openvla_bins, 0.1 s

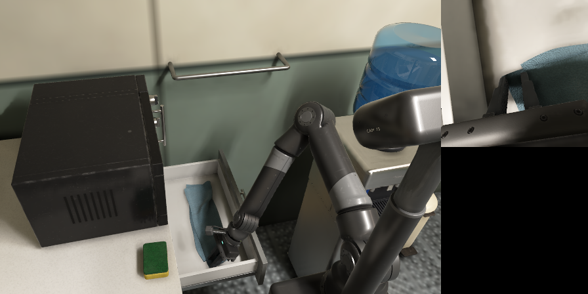R -28 414 1332, -51 74 43, -31 -63 71, 23. Camera 1824, 4 -76 -65

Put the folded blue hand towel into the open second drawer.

128 128 128 128 128 128 51
